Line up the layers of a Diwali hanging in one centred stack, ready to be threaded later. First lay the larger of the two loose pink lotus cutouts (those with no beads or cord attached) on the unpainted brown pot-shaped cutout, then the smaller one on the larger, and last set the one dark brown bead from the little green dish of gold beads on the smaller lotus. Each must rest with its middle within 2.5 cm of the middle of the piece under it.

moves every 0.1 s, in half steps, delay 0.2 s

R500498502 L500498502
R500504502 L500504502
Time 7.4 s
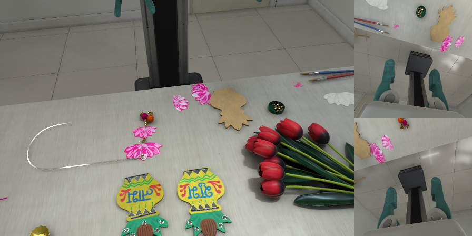C546 R470582426499600500401500488072e453482485 L559577426501600499401501488072e541485492

R500518502e501520496 L500518502e500520498
R500536502e500538498 L498534502e500538498
R498544502e500548500 L498544502e500548500
R498538502e500544502 L500538502e500544500
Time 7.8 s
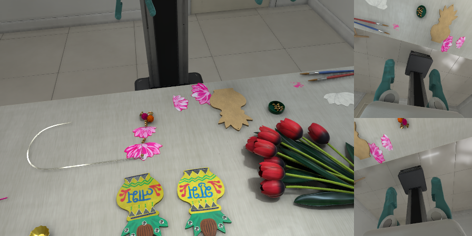C546 R470585426499600501401500488072e453483485 L560580426501600499401501488072e541486492

R500524502e500532502 L500526502e500532500
hold
R500500502
hold
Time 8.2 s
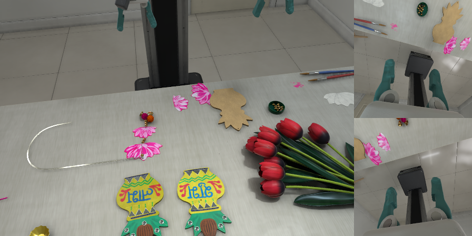C546 R470592425499600501401500488072e453492485 L560587426501600499401501488072e541495492

hold
hold
R489504502494510489460 L468526488490506500460
R481510503488518478460 L438554473480512500460
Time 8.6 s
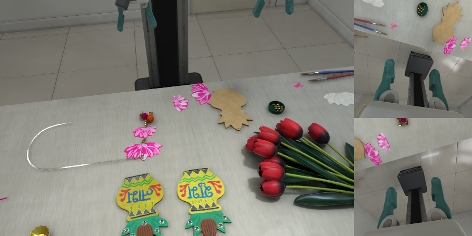C546 R470592425499600501401500488072e453492485 L559587426501600499401501488072e541495492

R477514504486522473460 L423566466476516500460
R477514502486522473500 L426564469475516502500
R477514502484522473460 L426566469473516501460
R477512502484522473478 L426568469473516501478
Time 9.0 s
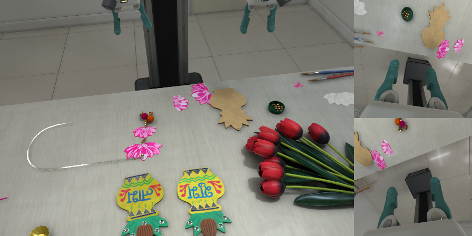C546 R467595426513599492401513500060e449490487 L548597420500599487400500497043e539497490

R477512502484524473500 L422572470473518501500
R480512500486524473500 L422572470473516501500
R480514500486522473500 L422570472471516501500
R480516500484522473500 L421570474471516501500
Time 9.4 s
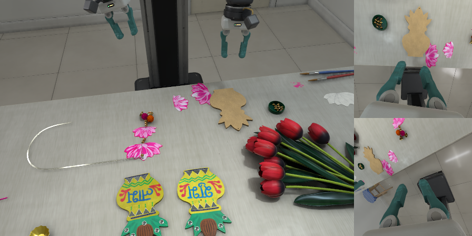C546 R463598426529593479406532513026e440489487 L533612414497596471400499508022e535503484

R483520503484522473500 L423568474473518501500
R487516504486522473500 L431562478475516502500
R494506501491514482500 L456538486484510501500
L482514497492504501500
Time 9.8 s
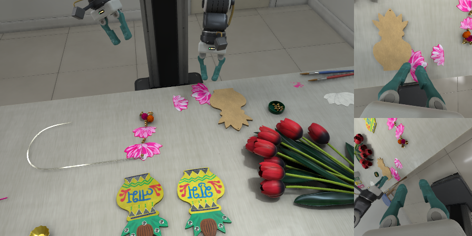C546 R459602426540584464417550523026e422494487 L517626407492589455402501520010e530513476

R504498501498500498500
hold
R502498502
hold
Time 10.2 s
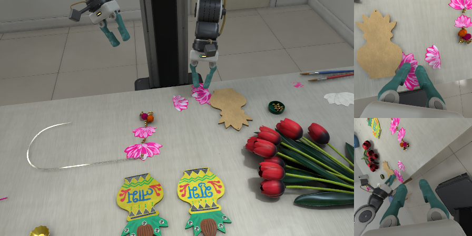C546 R458602425544581460421555525026e410499488 L513630406490586450403502522010e527518474

hold
hold
R501496504 L502496502
hold
hold
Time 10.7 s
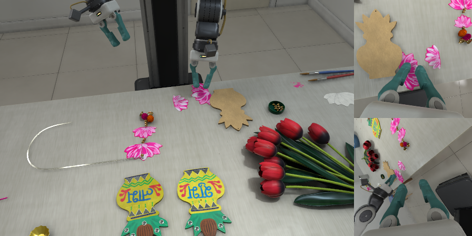C546 R458602426544581460421556525026e409499488 L513630406490586450403502522010e527518474

hold
L502514502
L503528505
L504532503
L502526500
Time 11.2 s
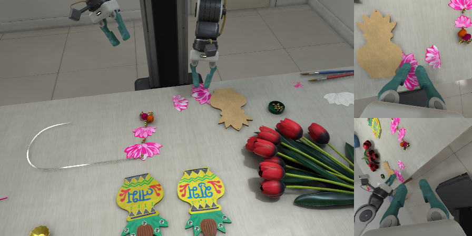C546 R458602426544581460421556525026e410499489 L513631406490586450403502522010e527519473

L500520500
L500514502
hold
hold
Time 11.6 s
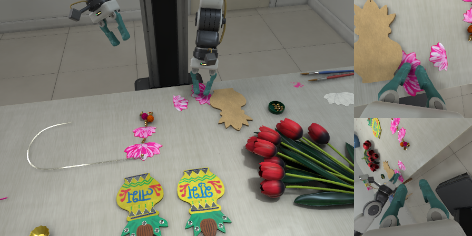C546 R458602426544581460421556525026e410499489 L514637406490586450403502522010e527523471

R502500500
hold
hold
R499510506494508489500 L494506521
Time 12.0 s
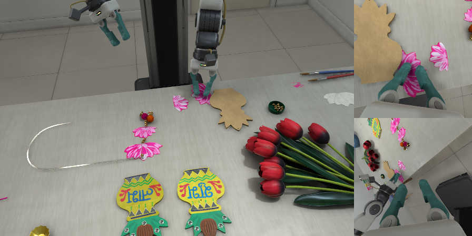C546 R458602426544581460421556525026e410499488 L514637406490586450403502522010e527524471

R497520508489518480500 L487506538
R491520505484524473500 L483508552
R493518503482524473500 L484508546
R498520502482524473500 L493506531
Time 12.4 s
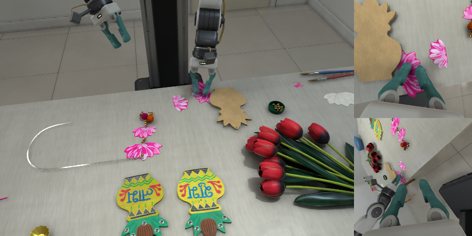C546 R458605426546576455426561528026e396510491 L513637409490586449403502522010e526522472

R502524502484522473500 L497504516
R500526502484524473500 L501488506
R499524504484524473500 L500470502
R499522508484524473500 L490460488
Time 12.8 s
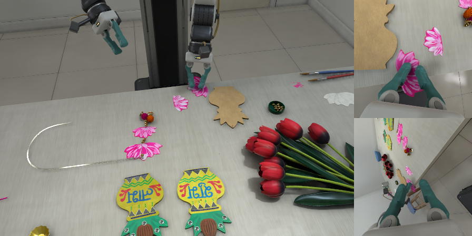C546 R457610427551561440444577531026e378544505 L510637415490586449403502522010e524520473

R498524510484524473500 L478468474
R499524506484522473500 L466482451
R499526504484522473500 L456490436
R499526506486522473500 L451494431
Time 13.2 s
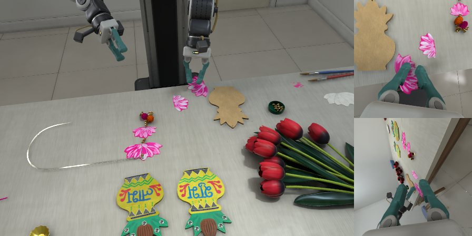C546 R457615428550544425466589530026e380572522 L508631413490586450403502523010e522517475

R501524506486522475500 L453490435
R501514504491514484500 L472492463
L490494486
R502500502
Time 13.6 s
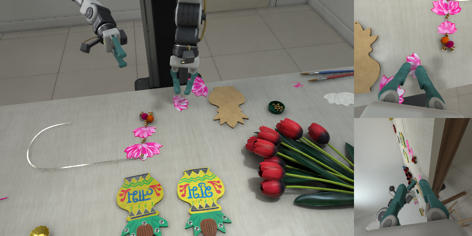C546 R456620428544527414487596524026e394592539 L499630399490586451403502523010e515523473

hold
hold
L504514503
L506528501
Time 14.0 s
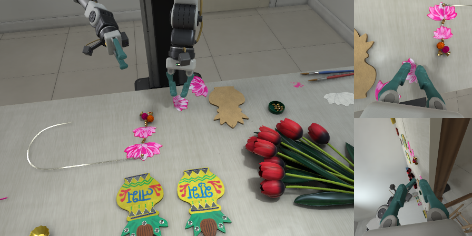C546 R456621428542524413491597523026e397595541 L497629397490586450403502523010e513525473

L506534501
L504528501
L504522503
L502516502
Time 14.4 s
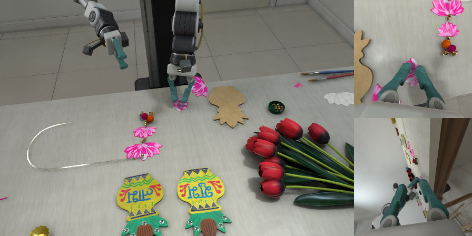C546 R456621428543524413491597523026e397595541 L498635397490586450403502522010e514528472

hold
hold
hold
L499506518
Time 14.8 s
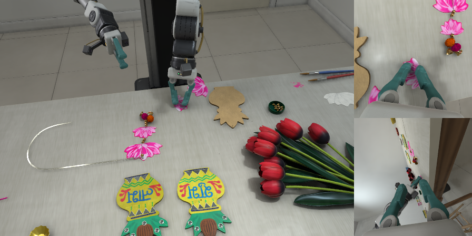C546 R456621428543524413491597523026e397594541 L498637397490586450403502522010e514531471

L496508534
L494508548
L494510548
L492510547
L491510549
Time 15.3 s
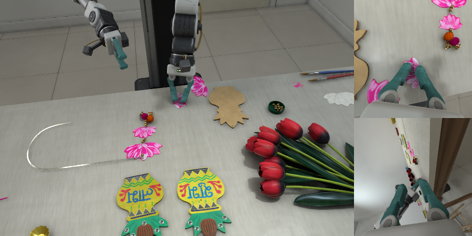C546 R456621428543524413491597523026e397595541 L497637401490586449403502522010e513528472

L491510551
L494510548
L496510532
L499506518
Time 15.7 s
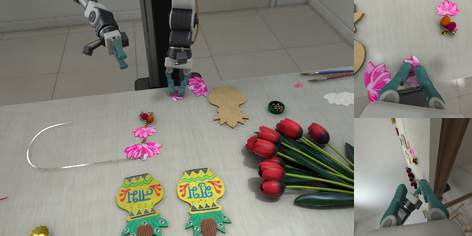C546 R456621428543524413491597523026e397595541 L495637410490585449403502522010e511524475

L503488509
L508464503504498501500
L524446500502492500500
L546442504504486501500
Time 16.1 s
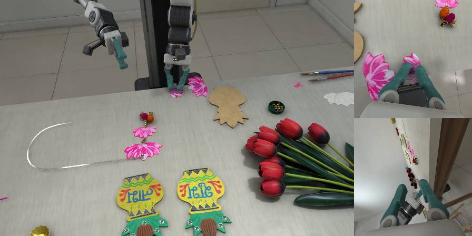C546 R456621428543524413491597523026e397595541 L495636413490586450403502522010e510522476

L568442508506480499500
L586442509508476499500
L594444508508474499500
L590450508506474499500
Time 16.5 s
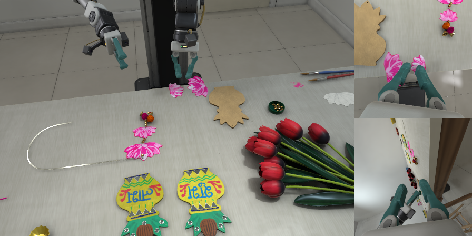C546 R456621428543524413491597523026e397595541 L503625414494587451401501514010e513512480

Re494496497 L558468506504482499500
Re484488489
Re475482481 L506498503
Re471478479
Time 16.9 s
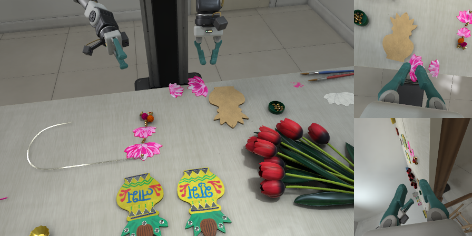C546 R457621428543524413491597523026e397594541 L519616415502589455400501498010e519504484

Re472476475
Re471472471
Re468466464
R500500502e465458455
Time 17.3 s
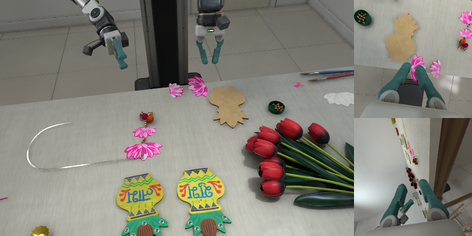C546 R456621428543525413491597523026e392590536 L520616415503589455400502497010e519504484

Re463450445
Re461440432
Re466430417
Re474420404
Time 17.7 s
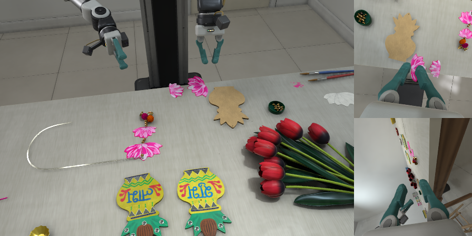C546 R456621428543525413490597523026e384582528 L520616415503589455400502497010e519504484

Re486410392
Re504410387
R513502504e521430392 L514498502502496500540
R549514511498502500500e533492416 L552494505504484503540
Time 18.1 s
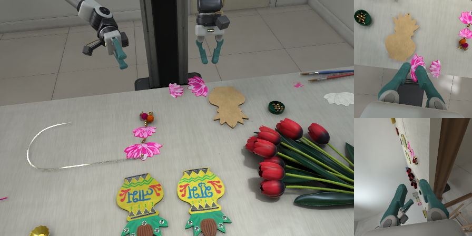C546 R456621428543524413491597523026e379566509 L520616415503589455400502497010e519504484

R583526514496502499500 L588490505506474503540
R599534517496502499500 L607490504508468503540
R599536517496500499500 L609494501510466504524
R598532519 L609498501510466504500
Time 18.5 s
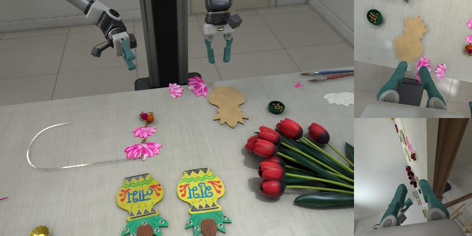C546 R465624429543522412491597521026e385562492 L529615416506590458401501487037e522503484

R598528521496500497500 L609500501510468504500
R598528519 L608500501508468503500
R601528516496500497500e575576491 L607498502508468503500
R600526509e579564487 L609498503508466503500
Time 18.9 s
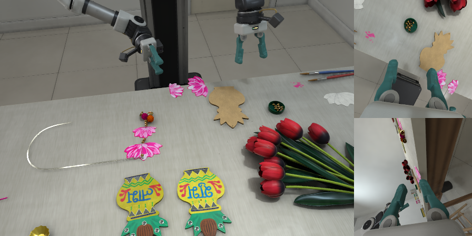C546 R485631433543519412493598518026e397578485 L551614416513593466406500465061e531505482

R582522504e575536475 L609498505508466503500
R546512502e547512478 L609500501508468503500
R516504501 L595500500508472501500
L555498501504484501500
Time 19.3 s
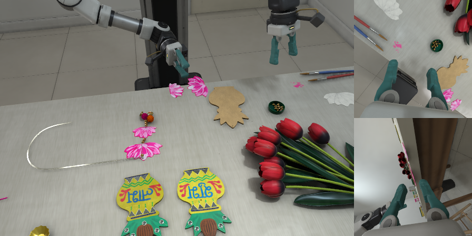C546 R505636434543517411494599516026e413591481 L574615416517595475418500443061e539509479

L516496501
hold
hold
hold
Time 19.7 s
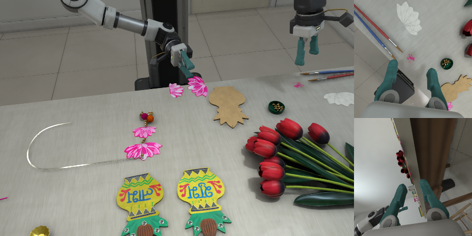C546 R507637434543517411494598516026e415591480 L587615416518596481426501433061e544514477

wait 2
R498498500 L498498502
hold
L498498502
hold
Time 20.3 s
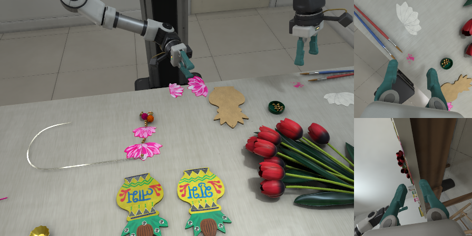C546 R507637434543518411494598517026e415591480 L586615416519596480425501433061e543514477

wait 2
Re507486483
Re517470462
Re527460452
Re533458453
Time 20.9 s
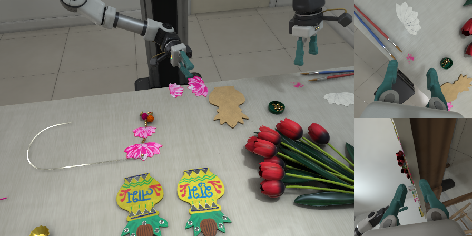C546 R507637434543518411494598517026e415590479 L586615416519596480425501433061e543514477

R504500490e530470467
R512502478e528482477
R515504470e525492484
R518504469
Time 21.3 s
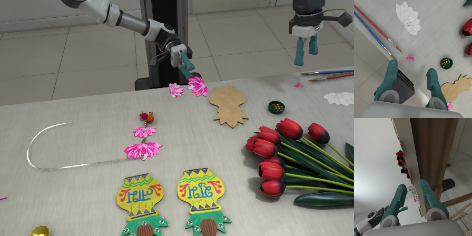C546 R507637432543517411494598516026e421583470 L586615416519596480425501433061e543514477

R512502478
hold
hold
R498498502500500500474
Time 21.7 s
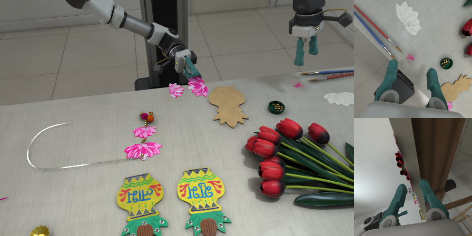C546 R510638427543517411494598516026e425582467 L586615416519596480425501433061e543514477

hold
hold
R500498502
hold
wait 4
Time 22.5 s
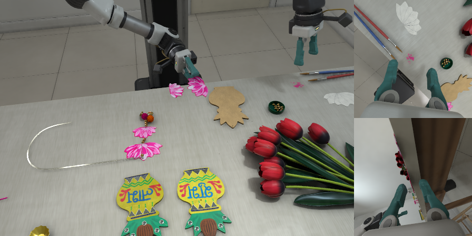C546 R510638427543518411494598517026e425582467 L586615416519596480425501433061e543514477

hold
hold
hold
R500472502
R504448499502500502500
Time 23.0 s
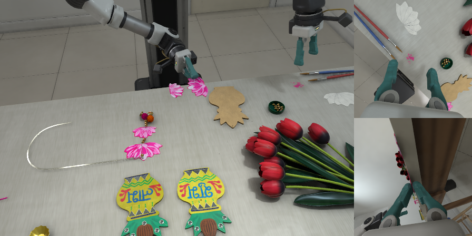C546 R510638427543517411494598516000e425582467 L586615416519596480425501433061e543514477

R517442483507500505500
R533452465513500506500
R545464449521500510500
R553472438526500513500
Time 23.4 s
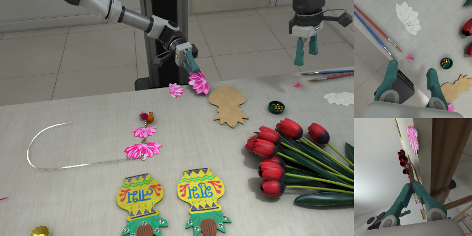C546 R512631426542520412492598519000e424577466 L586615416519596480425501433061e543514477

R558474433528498513500
R559472431528498513500
R559470431528500513500
R558470437528500513500
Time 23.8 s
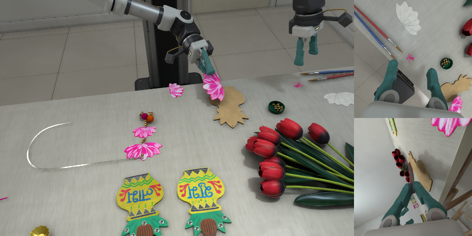C546 R522625413540537416485593534000e431570461 L586615416519596480425501433061e543514477

R537478462
R515488486508498501500
hold
R496498501500500500500
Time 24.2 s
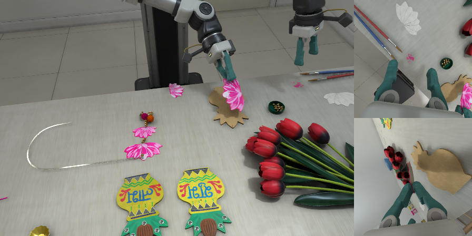C546 R533620401536554424477584549000e443562457 L586615416519596480425501433061e543514477

hold
hold
hold
hold
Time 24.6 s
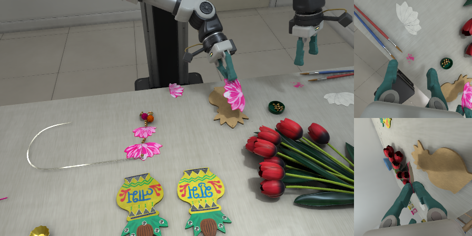C546 R533620401537555425477584550000e443562457 L586615416519596480425501433061e543514477

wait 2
R495506503
R493516507
R495520507
R497518508500500500514
R497510504500500500510
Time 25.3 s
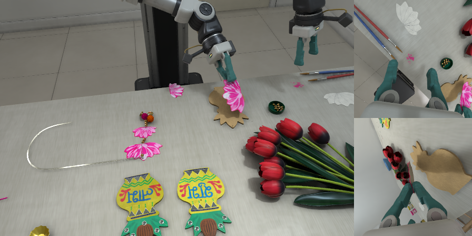C546 R533621401537555425477584550000e443562457 L586615416519596480425501433061e543514477

hold
hold
hold
hold
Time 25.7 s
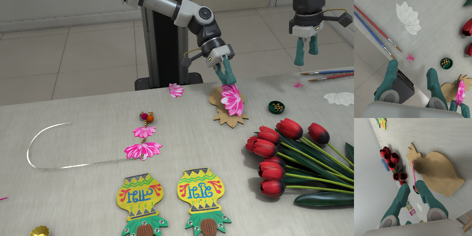C546 R532624402537555425477584550017e443564457 L586615416519596480425501433061e543514477

hold
hold
R494498511
R491498519e483508503
R488498524e481508503
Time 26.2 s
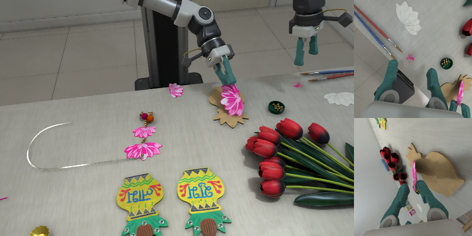C546 R532624402537555425477584550016e443564457 L586615416519596480425501433061e543514477

R488498522
R488498522
R488498524
R478490535
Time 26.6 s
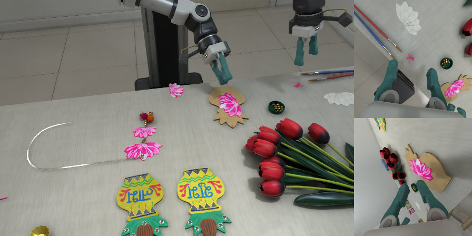C546 R530624406537555425477584550016e440565458 L586615416519596480425501433061e543514477

R466484545498500500510
R449492550492504497500
R432504551483508493500
R418514551477512492500
